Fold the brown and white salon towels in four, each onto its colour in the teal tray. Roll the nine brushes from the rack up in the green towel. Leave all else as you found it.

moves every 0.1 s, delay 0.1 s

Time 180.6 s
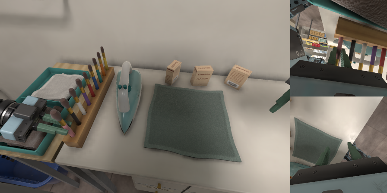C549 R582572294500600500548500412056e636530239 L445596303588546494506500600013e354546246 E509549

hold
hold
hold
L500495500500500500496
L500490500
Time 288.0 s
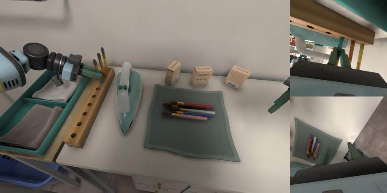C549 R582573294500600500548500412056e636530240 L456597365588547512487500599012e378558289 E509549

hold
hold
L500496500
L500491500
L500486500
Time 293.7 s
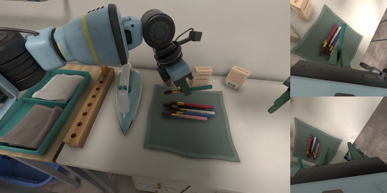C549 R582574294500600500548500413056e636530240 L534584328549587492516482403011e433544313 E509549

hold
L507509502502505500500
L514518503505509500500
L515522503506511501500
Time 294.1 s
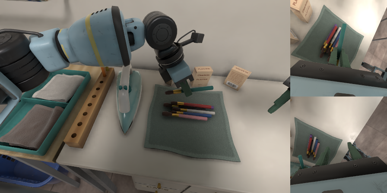C549 R582573294500600500548500412056e636530240 L536587328548587492511484402011e434545313 E509549

L513521504506511500500
L511520503506510500500
L510519503506510500500e512506499
L508517502506511500500
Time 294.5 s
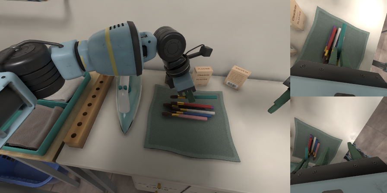C549 R582573294500600500548500412056e636530240 L541596329547588492495493400011e441550312 E509549

L504516502506510500500
L502516501504506500500
L501516500
L500515500
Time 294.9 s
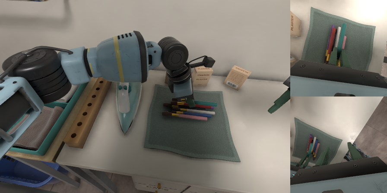C549 R582573294500600500548500412056e636530240 L543603330546589492483500401011e444553312 E509549

L499513500
L500513500
L500513500
L500512500
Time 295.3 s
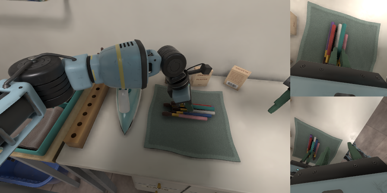C549 R582573294500600500548500412056e636530240 L543609330546589492484500401011e444556311 E509549

L500510500
L500505500
L500501500
hold
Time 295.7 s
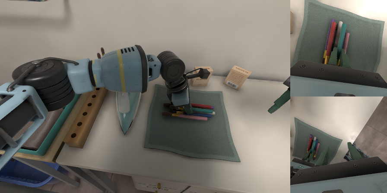C549 R582573294500600500548500412056e636530240 L543612330546589492484500401011e445559311 E509549

hold
L500500500500500500515
hold
L500500500500500500508
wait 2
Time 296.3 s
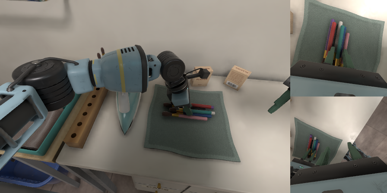C549 R582573294500600500548500412056e636530240 L543612330546589492484500401023e445559311 E509549

hold
L500498500
L500496500
L500491500500500500504
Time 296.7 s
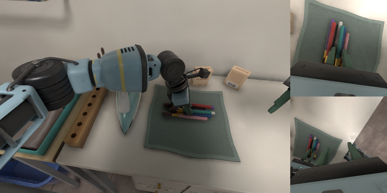C549 R582573294500600500548500412056e636530240 L543612330546589492484500401021e445559311 E509549

L499486500e498489502
L499481500500500500506
L500477500
L500480500
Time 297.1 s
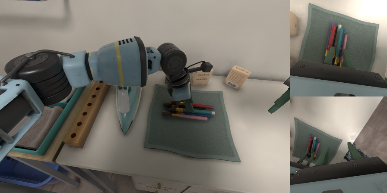C549 R582573294500600500548500412056e636530240 L543605330546589492484500401028e444554312 E509549

L500491500
hold
hold
L500500500
L499498500499499500500
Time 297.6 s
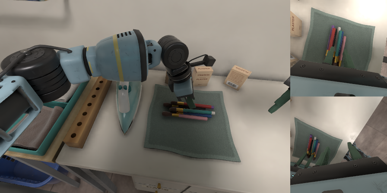C549 R582573294500600500548500412056e636530240 L543601330546589492484500401028e444552312 E509549

L495487502497494500500
L491476503494489500504
L488471503492486500500
L487472502492485500500e486484501
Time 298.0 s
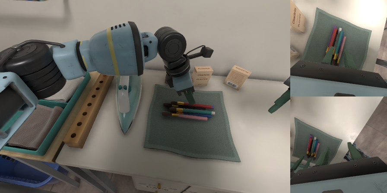C549 R582573294500600500548500413056e636530240 L540594331547588492495494400032e442550312 E509549

L487475502492486500500e486485501
L487478502492486500500e486488500
L487482501490485499500e485493500
L487483501490485498503
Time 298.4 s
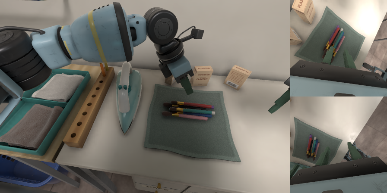C549 R582573294500600500548500412056e636530240 L535583332549587492517482403032e436544313 E509549

L486487500489485498500
L487484500489485497495
L486486499489484497500
L485486499489484498500
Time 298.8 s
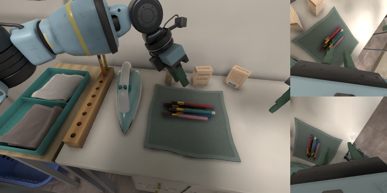C549 R582573294500600500548500412056e636530240 L529576332554584490538465414030e428542312 E509549

L484486499489485498500
L484488499489485498500
L484489499489484498500e479495495
L483488499489484497500e478494494
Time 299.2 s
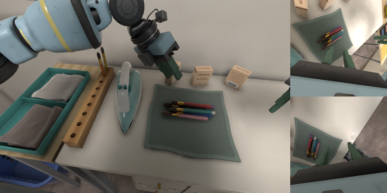C549 R582573294500600500548500412056e636530240 L522571331559580490555451432030e419541311 E509549

L483489499489485497500
L483491499489485498500
L483491499489485498500
L482490499490485498500
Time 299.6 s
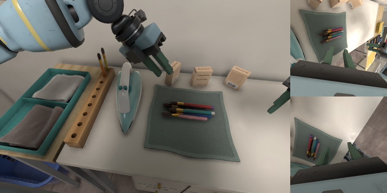C549 R582574294500600500548500412056e636530240 L515567331564576492566440456030e410540309 E509549

L481492500490484498500
L481493501489484497500
L482495501489485497500
L481496501489485498500
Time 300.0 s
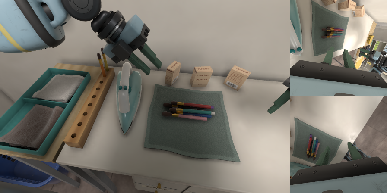C549 R582574294500600500548500412056e636530240 L506564331568573495571432483030e401540305 E509549

L480497502489485498500e480497489
L480498504489485498500
L479499506489486497500
L479498510489487496500
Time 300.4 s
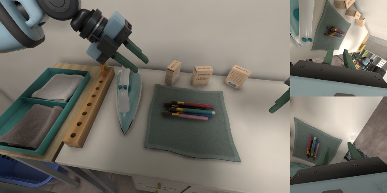C549 R582573294500600500548500412056e636530240 L498561332571570499570429511030e392538300 E509549

L478500515489488496500
L478500519489488497500
L478501524488488497500
L478501527488488496500
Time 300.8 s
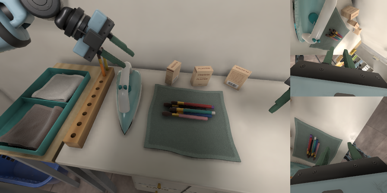C549 R582573294500600500548500412056e636530240 L488561340575567501562430535030e385541296 E509549

L477501530489488496500e496501497
L476501531489487496500
L476501531489487496500
L476502531489488496500
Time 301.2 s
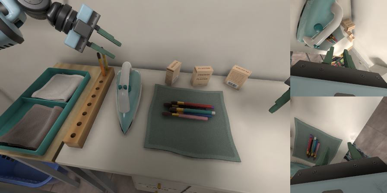C549 R582573294500600500548500412056e636530240 L478562353578562505549435558030e384542295 E509549

L476502530489488497500
L476503528488488497500
L477503526489487496500
L477503523489487496500
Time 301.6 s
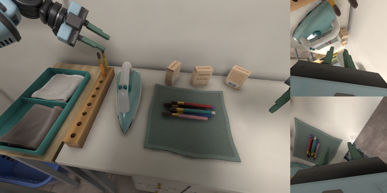C549 R582573294500600500548500412056e636530240 L468563365580559508533445576030e385543295 E509549

L476503517489487496500e497498498
L476503512489488496500
L475505508489489496500
L476509505488491495500
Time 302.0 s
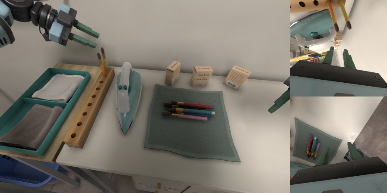C549 R582573294500600500548500413056e636530240 L457564373582556513515457589030e384544295 E509549

L475512504488492494500
L475516503488492494500
L481518503488492494500
L487520502488492494500
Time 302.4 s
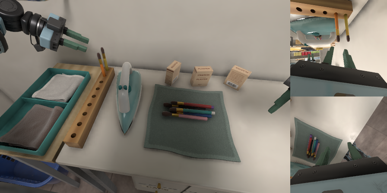C549 R582573294500600500548500413056e636530240 L447570374584552514500474597030e381547292 E509549

L495524501490493495500
L501527500492495497500
L506529500493496497500e502509501
L507530500493496497500
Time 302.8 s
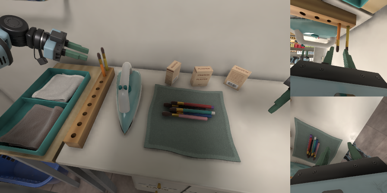C549 R582573294500600500548500412056e636530240 L445581375586548515490489599030e380553291 E509549

L507528499492496498500
L508523499493496498500
L509516499496497499500e503512500
L509510500
